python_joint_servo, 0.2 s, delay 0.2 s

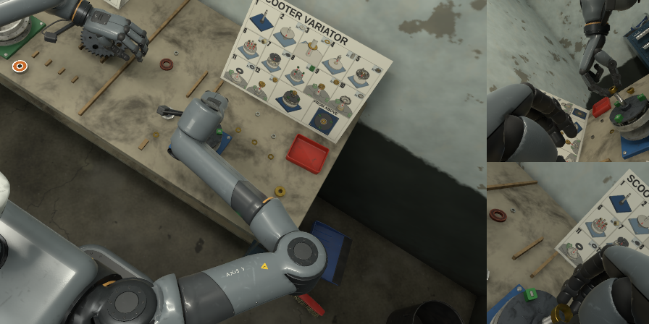R joints 72 59 -82 119 44 -64 78, 575 -59 150, 0 0 -100, 98 19 0, 17, tips 17 29 123, 25 63 125, 6 60 125, -14 43 57. L joints 38 69 -33 93 137 -53 -68, 599 190 186, 16 -51 -84, -25 81 -54, 31, tips 17 -23 123, 26 -70 124, 6 -71 125, -15 -71 121. Torso joints 669. Base. Camera 103 -277 1106, 41 7 -91, 52 -84 17
right.servo_j([1.262, 1.033, -1.427, 2.081, 0.764, -1.123, 1.357])
right.gripper.move(0.017)
right.move_thumb(0.017, 0.029, 0.123)
right.move_index(0.025, 0.063, 0.125)
right.move_middle(0.006, 0.060, 0.125)
right.move_ring(-0.014, 0.043, 0.057)
left.servo_j([0.658, 1.200, -0.583, 1.617, 2.389, -0.927, -1.188])
left.gripper.move(0.031)
left.move_thumb(0.017, -0.023, 0.123)
left.move_index(0.026, -0.070, 0.124)
left.move_middle(0.006, -0.071, 0.125)
left.move_ring(-0.015, -0.071, 0.121)
torso.move(0.669)
base.move(0.000, 0.000, 0.000)

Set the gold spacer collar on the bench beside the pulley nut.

right.servo_j([1.218, 1.164, -1.407, 2.128, 0.780, -1.057, 1.292])
right.gripper.move(0.002)
right.move_thumb(0.018, 0.036, 0.122)
right.move_index(0.025, 0.060, 0.124)
right.move_middle(0.006, 0.056, 0.123)
right.move_ring(-0.013, 0.043, 0.057)
left.move_thumb(0.017, -0.023, 0.124)
left.move_middle(0.006, -0.070, 0.125)
